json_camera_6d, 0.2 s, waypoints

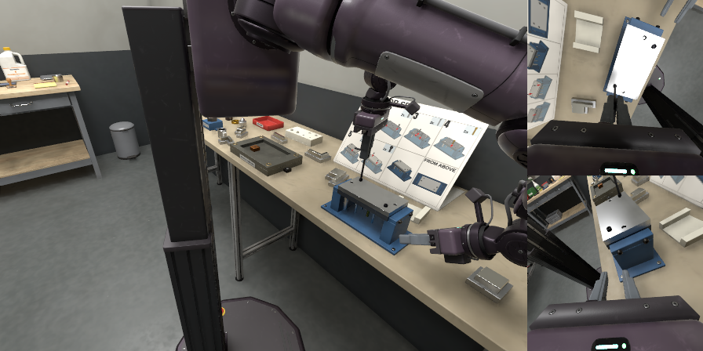R 341 148 641, -50 17 85, 86 4 50, 26. L 282 -60 763, -1 87 49, -65 37 -66, 5. Base. Camera 510, 1 -87 -49
{"right": {"position": [0.341, 0.148, 0.641], "rotation": [-0.049, -0.985, 0.168, 0.862, 0.043, 0.504], "gripper": 0.026}, "left": {"position": [0.282, -0.060, 0.763], "rotation": [0.758, 0.326, -0.565, -0.652, 0.371, -0.661], "gripper": 0.005}, "base": [0.000, 0.000, 0.000]}

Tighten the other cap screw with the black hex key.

{"right": {"position": [0.343, 0.148, 0.641], "rotation": [-0.049, -0.984, 0.169, 0.862, 0.044, 0.504], "gripper": 0.026}, "left": {"position": [0.283, -0.059, 0.764], "rotation": [0.024, 0.490, -0.871, -1.000, 0.002, -0.027], "gripper": 0.004}, "base": [0.000, 0.000, 0.000]}
